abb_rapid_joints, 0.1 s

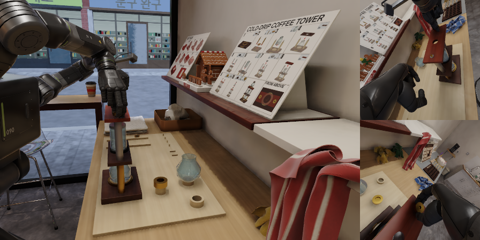R joints 138 3 -108 90 108 -105 134, 438 -12 1090, 0 0 -100, 50 -86 0, 20, tips 6 28 123, 24 60 125, 7 65 125, -10 42 56, -22 42 51. L joints 146 77 -106 126 108 -74 18, 363 253 1093, 0 0 -100, -82 57 0, 11, tips 17 -28 107, 17 -65 108, 7 -43 74, -10 -40 66, -22 -39 59. Torso joints 235. Base. Camera 642 -770 1281, 0 96 -27, 100 1 2
T_ROB_R: MoveAbsJ [138.4,2.6,-107.9,89.7,107.8,-105.3,134.4], vmax, fine, tool0;
T_ROB_R: g_MoveTo 19.5;
T_ROB_R: Set_thumb [6.2,27.9,123.3];
T_ROB_R: Set_index [24.0,60.0,125.0];
T_ROB_R: Set_middle [7.0,65.0,125.1];
T_ROB_R: Set_ring [-9.6,41.9,56.5];
T_ROB_R: Set_little [-21.7,41.7,50.9];
T_ROB_L: MoveAbsJ [145.7,76.7,-105.9,126.3,108.2,-74.3,17.7], vmax, fine, tool0;
T_ROB_L: g_MoveTo 11.1;
T_ROB_L: Set_thumb [17.1,-28.1,106.5];
T_ROB_L: Set_index [17.4,-65.3,108.0];
T_ROB_L: Set_middle [6.5,-43.1,73.9];
T_ROB_L: Set_ring [-9.6,-40.2,65.7];
T_ROB_L: Set_little [-21.6,-39.1,59.2];
Set_torso [234.7];
Set_base [0.0,0.0,0.0];

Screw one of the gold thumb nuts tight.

T_ROB_R: MoveAbsJ [138.5,4.2,-107.0,92.4,105.6,-103.7,131.1], vmax, fine, tool0;
T_ROB_R: g_MoveTo 5.8;
T_ROB_R: Set_thumb [9.2,33.9,122.3];
T_ROB_R: Set_index [23.0,57.4,124.5];
T_ROB_R: Set_middle [6.0,62.0,124.2];
T_ROB_R: Set_ring [-9.7,41.4,56.8];
T_ROB_R: Set_little [-21.1,40.9,51.7];
T_ROB_L: g_MoveTo 11.4;
T_ROB_L: Set_thumb [17.0,-28.2,106.5];
T_ROB_L: Set_index [17.1,-65.0,108.0];
T_ROB_L: Set_middle [6.5,-43.3,73.6];
T_ROB_L: Set_ring [-9.7,-40.1,65.7];
T_ROB_L: Set_little [-21.4,-39.1,59.3];
Set_base [0.0,-0.1,0.0];
